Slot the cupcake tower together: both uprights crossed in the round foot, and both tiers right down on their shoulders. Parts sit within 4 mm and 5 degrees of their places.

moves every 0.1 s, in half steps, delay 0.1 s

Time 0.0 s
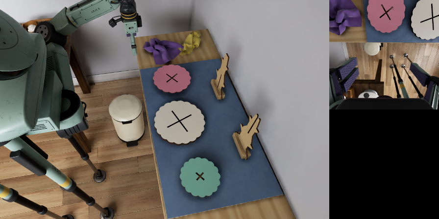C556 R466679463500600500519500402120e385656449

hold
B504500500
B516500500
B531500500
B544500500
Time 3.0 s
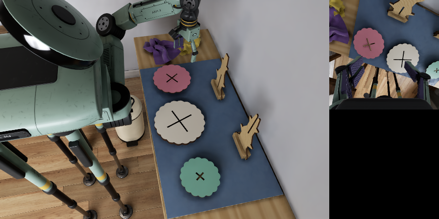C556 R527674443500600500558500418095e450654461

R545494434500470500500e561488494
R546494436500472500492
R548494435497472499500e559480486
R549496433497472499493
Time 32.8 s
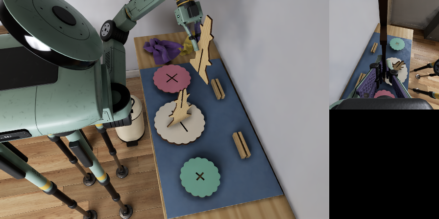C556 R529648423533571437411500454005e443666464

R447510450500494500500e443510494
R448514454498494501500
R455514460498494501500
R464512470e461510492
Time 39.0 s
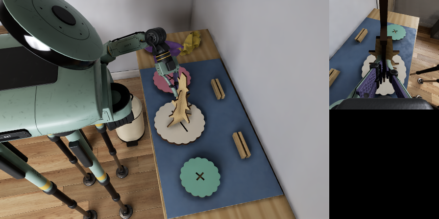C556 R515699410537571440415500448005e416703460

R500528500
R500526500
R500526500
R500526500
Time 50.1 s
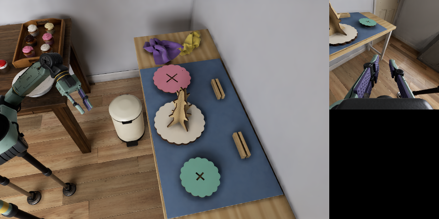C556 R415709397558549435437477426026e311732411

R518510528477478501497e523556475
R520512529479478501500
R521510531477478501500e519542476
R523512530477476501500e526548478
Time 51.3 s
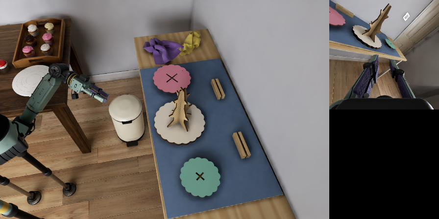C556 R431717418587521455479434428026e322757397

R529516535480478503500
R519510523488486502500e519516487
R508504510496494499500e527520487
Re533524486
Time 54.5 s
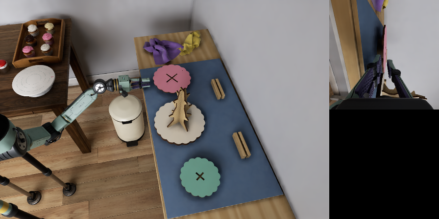C556 R477740462597509521509400502015e352767396

R528508507500498500500
R530506507
R529502505
R527502504
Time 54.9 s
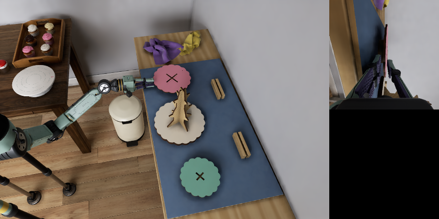C556 R483742463597509522509400502015e355765398

R523500505
R516502505
R510500503
hold
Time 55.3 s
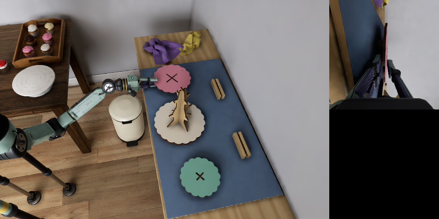C556 R488742464597509522509400502015e358763401

R501500502
hold
hold
R500500500500500500485
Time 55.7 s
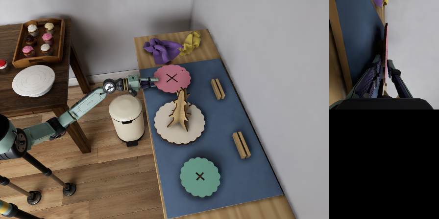C556 R489742464597509522509400502015e358763401

R500500500501500497500
hold
R500500500501500496500
R498500501501500496500
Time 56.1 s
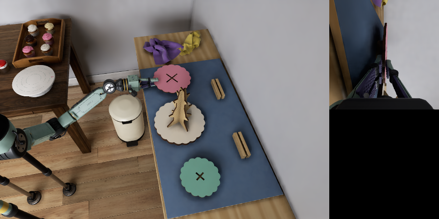C556 R489742464597507522507400502007e358763401

R498502501501500497500e494500500
hold
hold
R500502500499500503500
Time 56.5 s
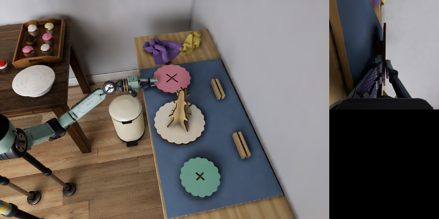C556 R489742464597504522504400501005e358764400

hold
hold
R500498500
R500490500500500500500
R500478500
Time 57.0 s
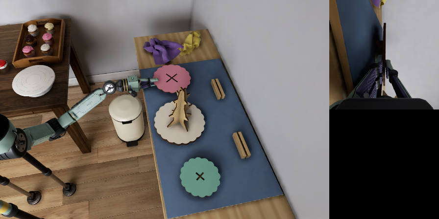C556 R489742464597504522504400501005e358764400

R502464499501500497500
R502452499502502495500
R502444499502502493500
R500436500e500480523
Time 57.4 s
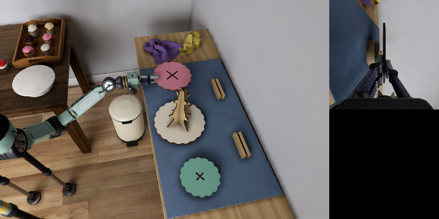C556 R489734464598502521502400500005e359762402

R500432494501502497500
R499432490
R500434487499504498500
R500432487
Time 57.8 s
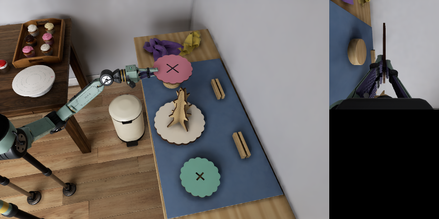C556 R489718463598501520501400500005e359756409

R499434485501504497500e501474523
R499434484
R500436481501502497500
R501436478499504498500
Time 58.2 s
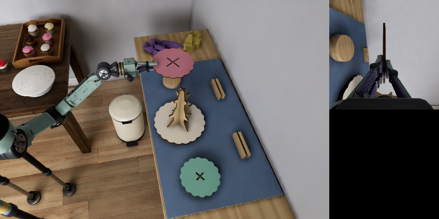C556 R489704459598501518501400500005e360751413

R502436476e504472524
R501436472501504497500
R502440468501504497500
R504444463499506498500
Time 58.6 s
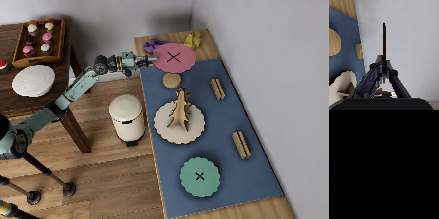C556 R489692454599500515500400500005e361747417

R507448458499506498500
R507452453501506497500e510476516
R506456449501506497500
R507462445500508500500
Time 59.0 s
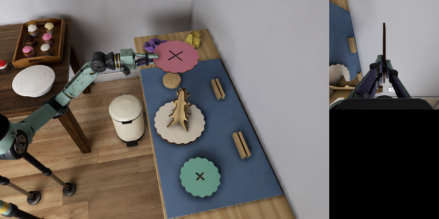C556 R490681445599500511500400500005e364742420

R507470440500508500500
R506478437499506498500
R508488430499508498500e513502495
R508496432499508498500
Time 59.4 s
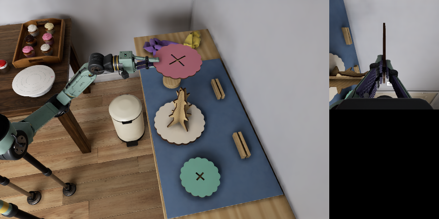C556 R492675432600500506500400500005e367740421

R509500434502508499500
R508504432500508500500
R510504435499508498500e514508493
R508506438499506498500
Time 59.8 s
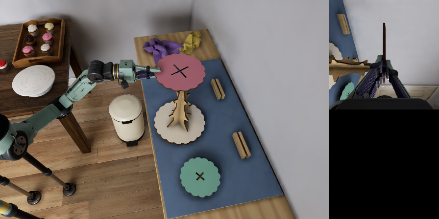C556 R494676415600500499500400500005e371742419

R508508442500506500500
R507508453
R506506462500504500500
R504506475
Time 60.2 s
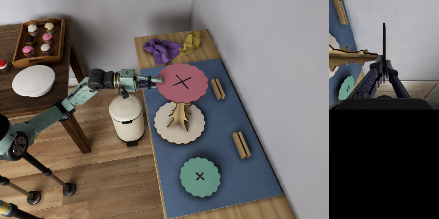C556 R495677406600500497500400500005e373744418

R501504485e499500498
R500500494501502497500
hold
hold
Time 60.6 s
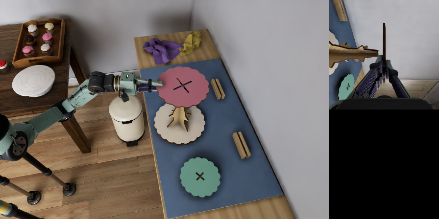C556 R496678403600500495500400500005e374744417

hold
R502500499
R502504499
R502508499499498498500
R502510499
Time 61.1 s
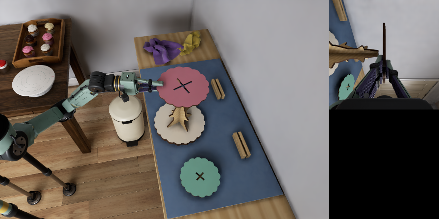C556 R496679403600500495500400500005e374744417

R502510499
R502510499
R502510499
R500510500
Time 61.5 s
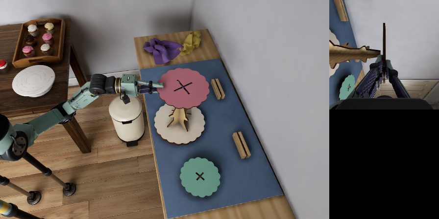C556 R497681403600499496499400500005e374747415

R500508500
hold
R500502500
hold
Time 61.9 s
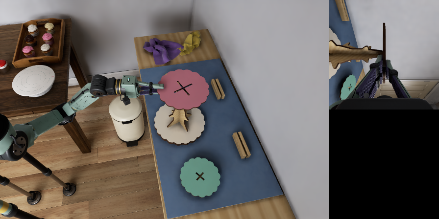C556 R497682403600499496499400500005e373748414

hold
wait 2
R498500501
hold
R498500501
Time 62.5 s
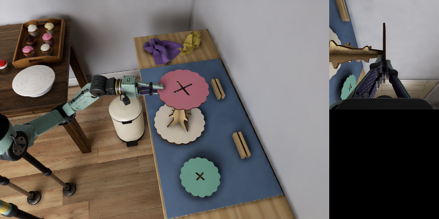C556 R496683403600499496499400500005e373748414

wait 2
R500502500
hold
R500504500
hold
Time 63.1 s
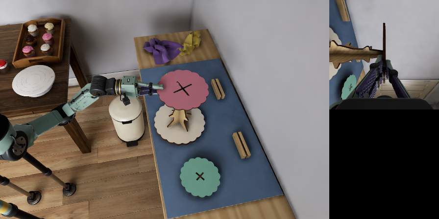C556 R496683403600499496499400500005e373749414

R500504500
R500504500
R498506501
R498506501
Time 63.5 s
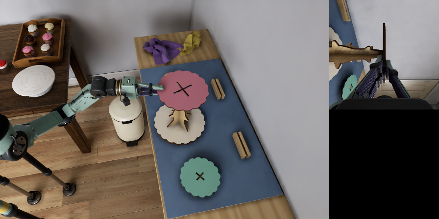C556 R496684403600499496499400500005e372749413

hold
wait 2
R500500500
R500504500
R500508500
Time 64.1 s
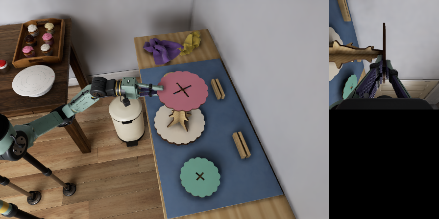C556 R496685403600499496499400500005e372750413

R500510500
R500514500
R500516500e492508494
R500516500
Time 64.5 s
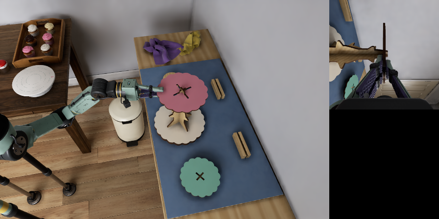C556 R496688403600499496499400500005e371752411

R500516500
R502516499
R502516499500498500500
R500514500
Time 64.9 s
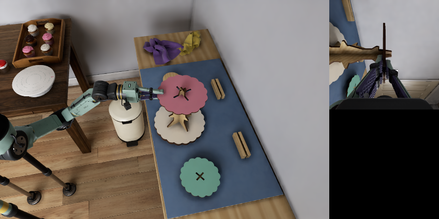C556 R496692403600499496499400500005e370754410

R500512500
R500510500
R500506500
R500502500
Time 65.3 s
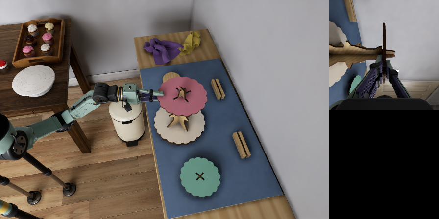C556 R497694403600500497500400500005e369756408

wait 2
R500502500
R498502501499502498500
R498502501
R500504500
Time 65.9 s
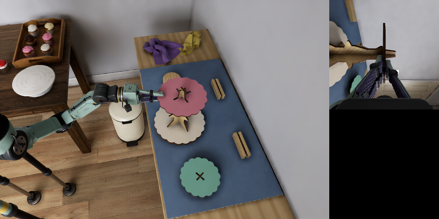C556 R496695403600499496499400500005e369757407

R500504500
R500506500
R500506500
R500506500
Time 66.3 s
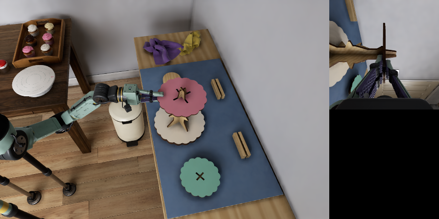C556 R496696403600499496499400500005e368758406

R500504500
R500504500
R500504500
hold
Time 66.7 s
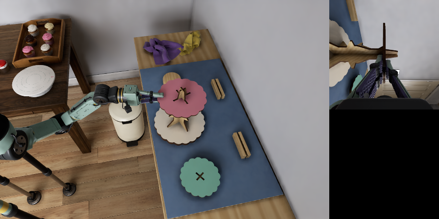C556 R496697403600499496499400500005e368758406

hold
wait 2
R500502500
R499508498
R499514498e492506494
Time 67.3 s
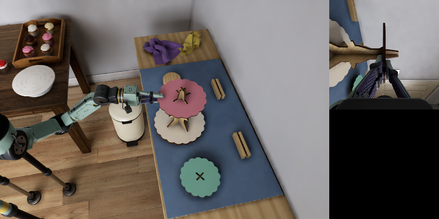C556 R496698403600499496499400500005e368758406

R498518501
R499522503
R500524500
R500522500
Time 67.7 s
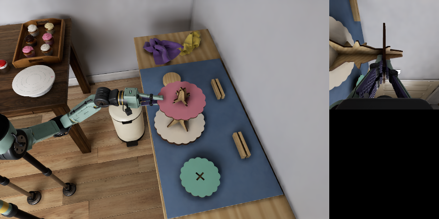C556 R496702403600499496499400500005e366761404

R500524500
R502524499
R502522499
R500522500
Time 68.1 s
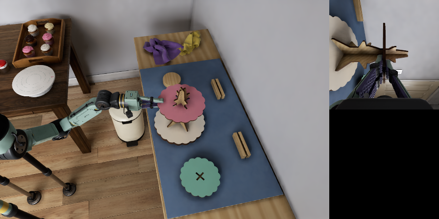C556 R496707403600499496499400500005e365763400

R500522500
R499522498e490508489
R499522498
R500522500
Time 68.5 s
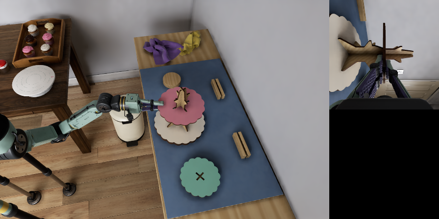C556 R496712403600499496499400500005e363766397

R502522499
R502524499
R501520502
R498514501
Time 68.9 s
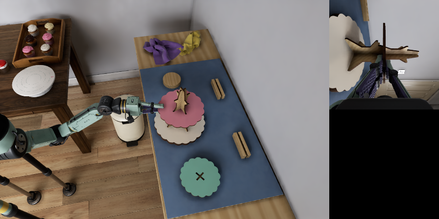C556 R497718403600499496499400500005e361768394

R497510499
R499506498
R500502500
hold
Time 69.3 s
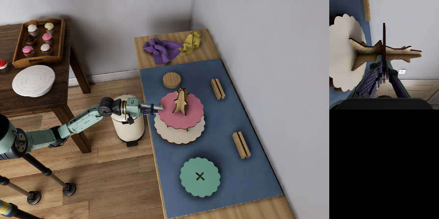C556 R496719403600499496499400500005e360769392

hold
R499500503
R499504503
hold
R500504500
R500504500
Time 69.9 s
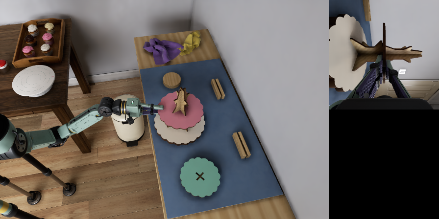C556 R496720403600499496499400500005e360769392

R500504500
hold
hold
R498502501500500500514
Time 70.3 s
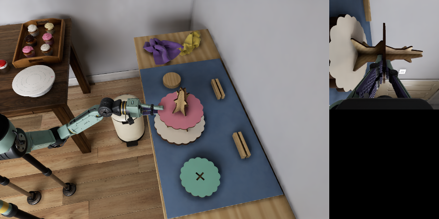C556 R496720403600499496499400500005e360770392

R498500501
hold
R500498500
hold
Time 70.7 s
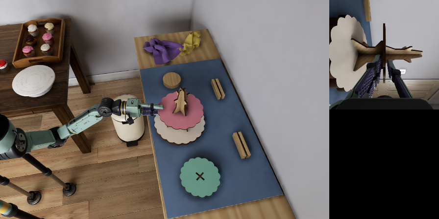C556 R496720403600499496499400500020e360770392

hold
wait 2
R496500501
R488500502
R476502504e481504494
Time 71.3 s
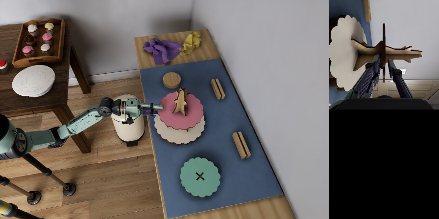C556 R495720404600499496499400500020e360770392

R465502503
R451500500501498502500
R444500490e469520460
R460506469499496504500
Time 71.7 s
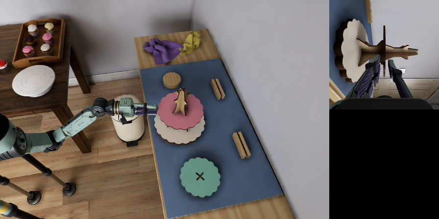C556 R487720404600499497499400500020e355772387

R483512451499496504500
R500516439499496504500e518528428
R506516437499496504500
R507514434499496504500e522520427
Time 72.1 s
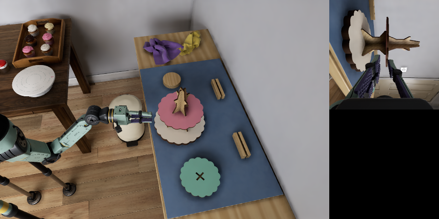C556 R483723393600502500502400500020e354778374

R506512437501496504500
R508510436501496504500
R510510437
R512514437499498504500
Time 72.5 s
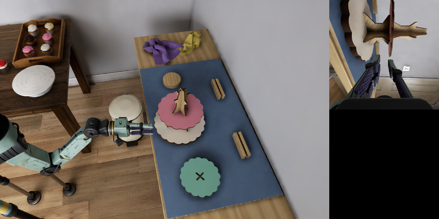C556 R485725379600504503504400500020e357781361

R512516437499496504500
R513514439499496503500
R511514439499496503500
R512516437499496504500
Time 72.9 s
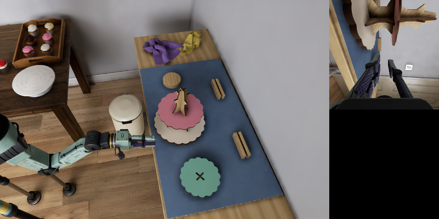C556 R488729365600507506507400501020e356782359

R512518437499496504500
R515518438499494504500
R517518439501494504500
R518518441501494502500e521502482
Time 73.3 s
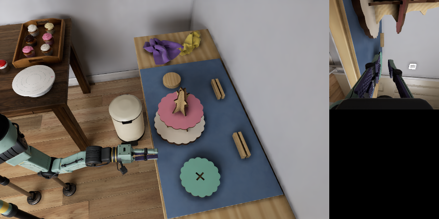C556 R490732353599510510509400501020e359782356

R517518439499496503500
R519518439499496504500
R520518440499494504500
R520520442499494504500
